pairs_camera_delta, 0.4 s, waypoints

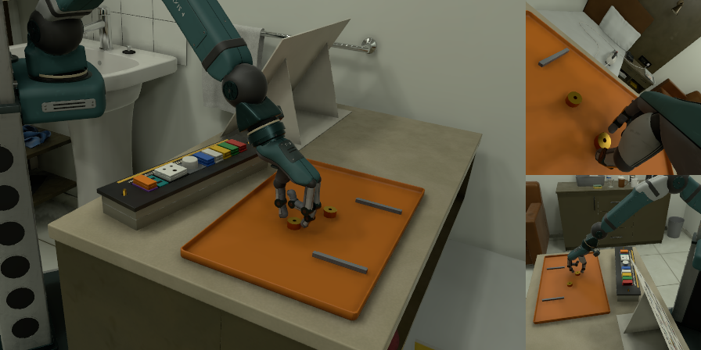R 55 70 909, -6 90 42, 78 31 -55, 17, tips 15 25 124, 15 69 126, 6 43 74. Base. Camera 475, 6 -90 -43

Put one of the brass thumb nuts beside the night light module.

position x=+0 y=+7 z=+5 rotation rx=+0.0 ry=+0.0 rz=-0.1 grip=+1 thumb thumb_x=+0 thumb_y=-1 thumb_z=+0 index index_x=+0 index_y=+0 index_z=+0 middle middle_x=+0 middle_y=+0 middle_z=+0 | base forward=+0 left=+0 turn_left=+0.0
